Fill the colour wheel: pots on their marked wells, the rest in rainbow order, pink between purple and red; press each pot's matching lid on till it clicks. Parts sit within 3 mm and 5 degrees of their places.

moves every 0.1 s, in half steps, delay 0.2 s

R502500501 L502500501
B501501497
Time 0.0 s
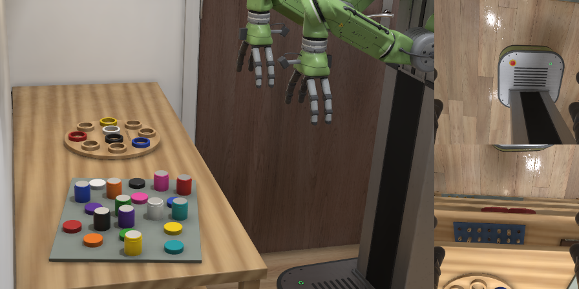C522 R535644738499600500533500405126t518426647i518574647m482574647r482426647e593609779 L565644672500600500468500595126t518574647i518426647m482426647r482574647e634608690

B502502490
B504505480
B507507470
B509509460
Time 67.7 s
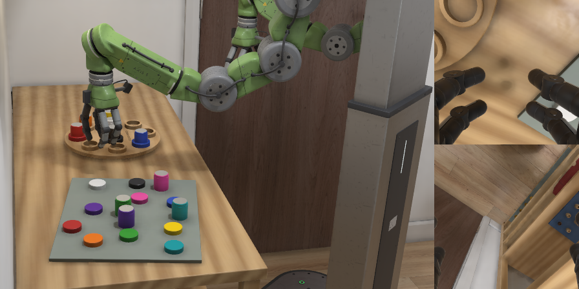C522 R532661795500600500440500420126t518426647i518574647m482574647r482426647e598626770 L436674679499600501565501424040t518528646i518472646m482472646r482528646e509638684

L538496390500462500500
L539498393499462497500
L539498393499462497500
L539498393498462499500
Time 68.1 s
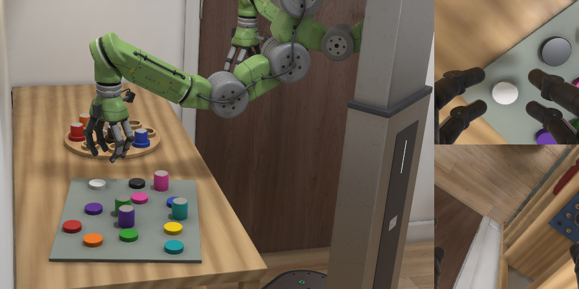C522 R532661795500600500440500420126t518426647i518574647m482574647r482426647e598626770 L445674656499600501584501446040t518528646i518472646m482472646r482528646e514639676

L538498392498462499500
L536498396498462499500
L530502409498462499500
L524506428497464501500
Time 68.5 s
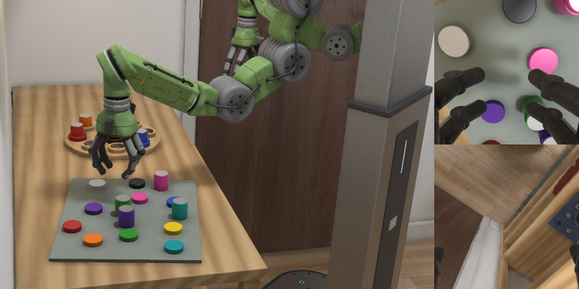C522 R532661795500600500440500420126t518426647i518574647m482574647r482426647e598626770 L453674633500600501596500471040t518528646i518472646m482472646r482528646e516639667

L516508457497476501500
L508506480498488499500
L504502495500496500500
hold
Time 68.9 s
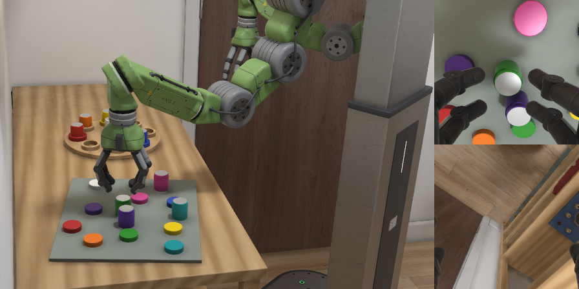C522 R532661795500600500440500420126t518426647i518574647m482574647r482426647e598626770 L457675617500600500600500495040t518528646i518472646m482472646r482528646e516640660

hold
L502498501
L502500501
L502518501
L501536503t500498500i500502500m500502500r500498500
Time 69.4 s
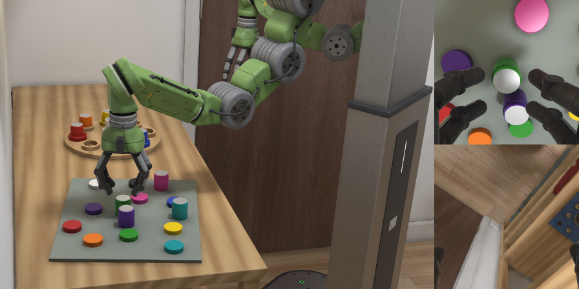C522 R532661795500600500440500420126t518426647i518574647m482574647r482426647e598626770 L458676617500600500600500497040t518528646i518472646m482472646r482528646e516640660

L501540503t500497499i500504499m500504499r500496499
L502534501t500491498i500513497m500513497r500487497
L502522501t500496500i500503500m500503500r500497500
L504510501t500493501i500506501m500506501r500494501
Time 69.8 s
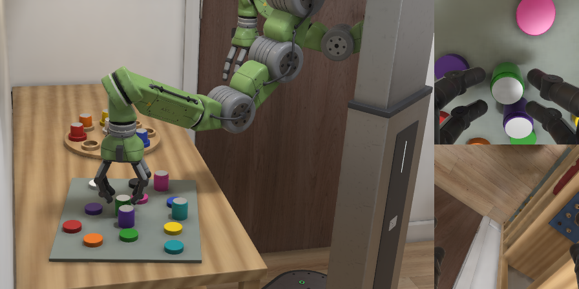C522 R532661795500600500440500420126t518426647i518574647m482574647r482426647e598626770 L457682617500600500600500496037t518526646i518473646m482474646r482527646e516643660

Lt500494502i500505502m500504502r500495502
Lt500493498i500512497m500511497r500488497
L502498501t500499500i500501500m500501500r500499500
Lt500496499i500504499m500505499r500496499
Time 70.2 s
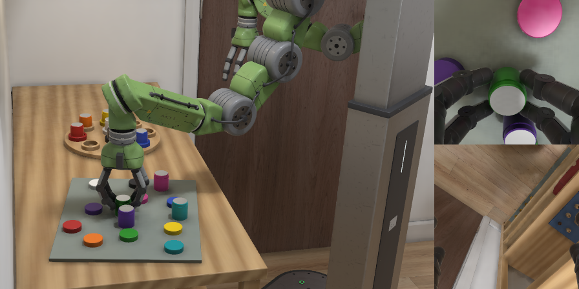C522 R532661795500600500440500420126t518426647i518574647m482574647r482426647e598626770 L457685617500600500600500496021t518518647i518481646m482481646r482519646e517644661

Lt500487496i500515495m500517494r500483494
Lt500478490i500528486m500529486r500471486
L501486503t500477488i500531483m500532483r500468483
L501462509500502500500t500479489i500529484m500530484r500471484
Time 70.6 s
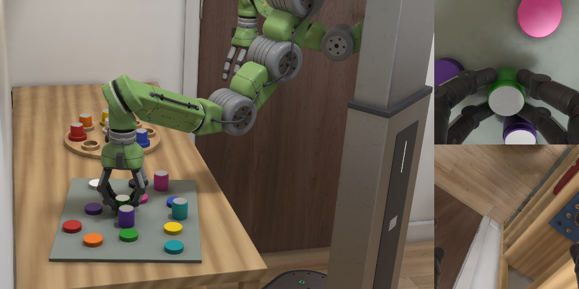C522 R532661795500600500440500420126t518426647i518574647m482574647r482426647e598626770 L457686617500600500600500496016t518516646i518484646m482483646r482517646e517644661

L501440525500506500500t500481491i500528486m500529485r500473486
L497426551500512500500i500527486m500528485
L495432576500518500500m500527486
L496454595500520500500t498486493i500525488m500526487r500474487
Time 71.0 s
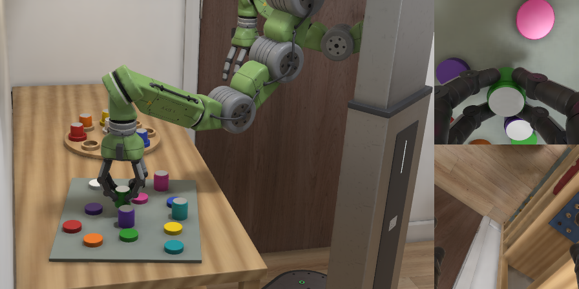C522 R532661795500600500440500420126t518426647i518574647m482574647r482426647e598626770 L457679619500600500600500495008t520511644i518486645m482485646r482514645e517642662

L497476606501518498500t498489494i500523489m500524488r500476488
L497490606501518498500t498490495i500521490m500522489r500477489
L496496601503518499500t498491495i500519491m500521490r500479490
L495500603502520501500t498491496m500520491
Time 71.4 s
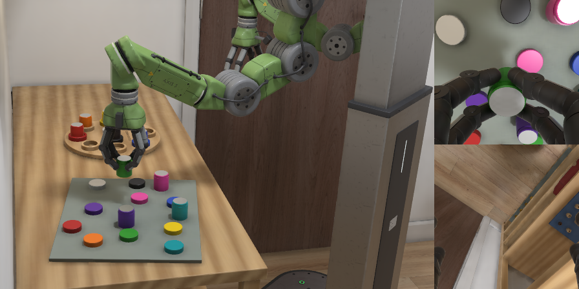C522 R532661795500600500440500420126t518426647i518574647m482574647r482426647e598626770 L456669638500600499598500482006t520508644i518487645m482486646r482515646e520635671

L497500606502518501500t498491496i500518492r500479491
L495498610502518501500i500519492
L496498608503518499500
L497498606503518499500
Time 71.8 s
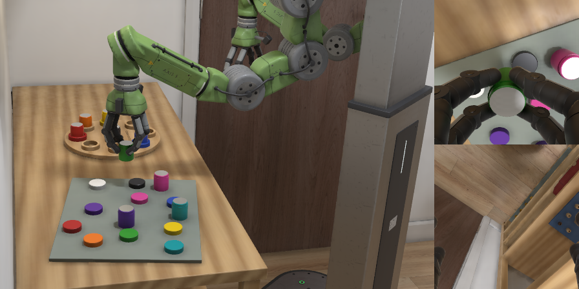C522 R532661795500600500440500420126t518426647i518574647m482574647r482426647e598626770 L454669659500600499595500469007t520509644i518487645m482486646r482515646e524634679

L495498605502518501500t498491495i500517492m500519491r500480491
L495498603502518501500t498491496m500518492
L495498603502518501500t498492496i500516493r500481492
L495498603502518501500t498491496
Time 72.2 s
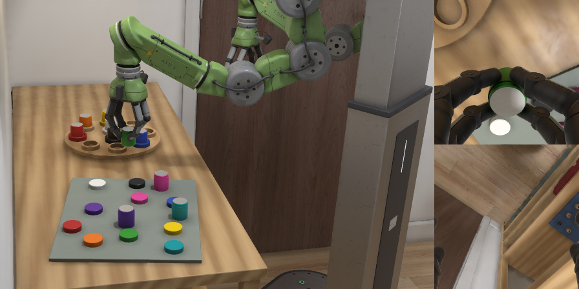C522 R532661795500600500440500420126t518426647i518574647m482574647r482426647e598626770 L453669682500600500590500457007t520510645i518487645m482486646r482515646e525634685

L494498607500520500500
L494498607500520500500
L496496608502518501500
L499496604502518501500
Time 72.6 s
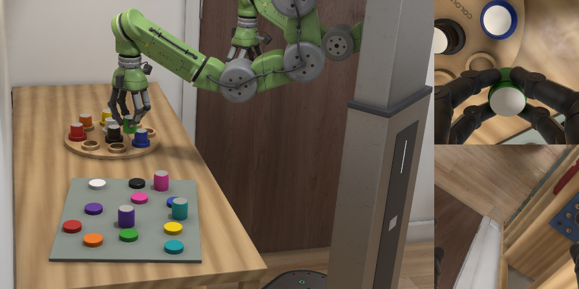C522 R532661795500600500440500420126t518426647i518574647m482574647r482426647e598626770 L451669704500600499583499445007t520510645i518487645m482486646r482515646e522634692

L498498602502518501500
L495500603502518501500
L494502601502518501500
L495506599502518501500
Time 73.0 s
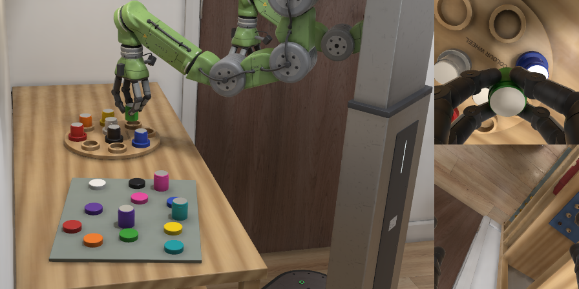C522 R532661795500600500440500420126t518426647i518574647m482574647r482426647e598626770 L450669726500600499575499434007t520510645i518487645m482486646r482515646e517633701

L497520583504516501500
L499540556503514503500
L502548528501510503500
L501540509
